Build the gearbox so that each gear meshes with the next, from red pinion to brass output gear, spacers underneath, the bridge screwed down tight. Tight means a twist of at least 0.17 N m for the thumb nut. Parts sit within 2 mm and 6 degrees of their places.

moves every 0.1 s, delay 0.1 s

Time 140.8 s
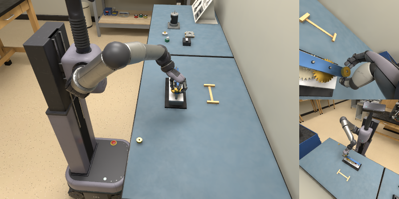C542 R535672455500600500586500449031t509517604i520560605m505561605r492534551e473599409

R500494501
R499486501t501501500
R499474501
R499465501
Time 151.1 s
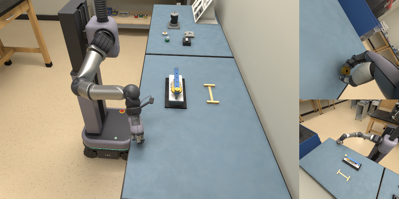C542 R491690396500600500519500402018t512523604i520553606m505554605r492534551e421667453

R520480544500490500500
R524483555500488500500
R526485561500486500500t501510497m500496498r500501498
R527485563500485501500t501511497i499493498m500495498
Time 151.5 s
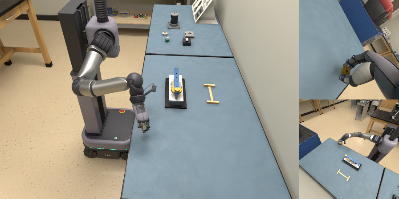C542 R497683408500600500529500404018t512522604i520553606m505554605r492534549e422667453

R527486563500485501500t501513497i499492498
R527486563501486500500m500495498r500501499
R527486563501486500500
R527486563501485500500
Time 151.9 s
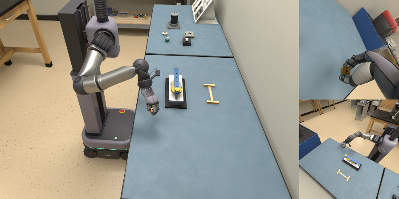C542 R506679429500600499545500411018t512523604i521553606m505554605r492536548e425663451

R527486563500485500500
R527486563500485500500
R527485563500486500500
R527486563501486500500
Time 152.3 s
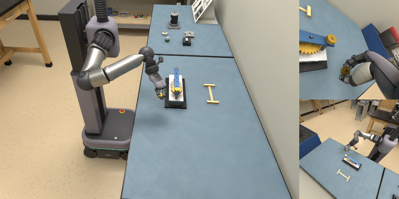C542 R515674450500600499559500420018t512523605i521553606m505554605r492536547e432654449

R527486563501485500500
R527486563501485500500
R527486563500485500500
R527486563500485500500
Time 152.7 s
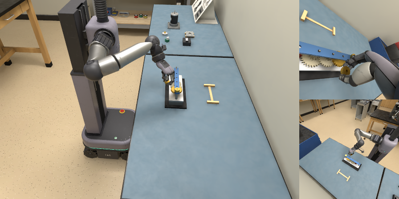C542 R524670471500600500572500431018t512523605i521553606m505554605r492536547e443639449

R527486563500486500500
R526487559501487500500
R523489552501488500500
R517494541501490500500
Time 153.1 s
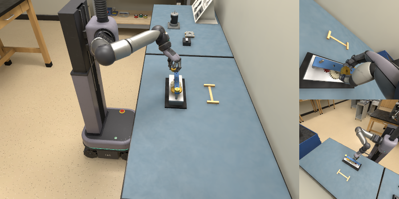C542 R533665491499600499582500443018t512523605i521553606m505554605r492536547e456624456

R511502527
R506505515501496499500t501511497i498493498
Rt501509497i498494498m500496498
R500502503
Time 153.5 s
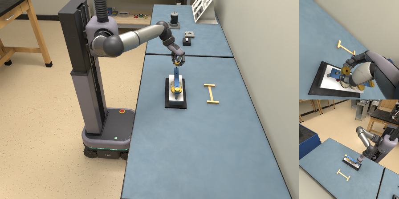C542 R538665502499600500587501451018t512523605i521553606m505554605r492536547e463618461

Rm500497499
Rt501510498
hold
hold
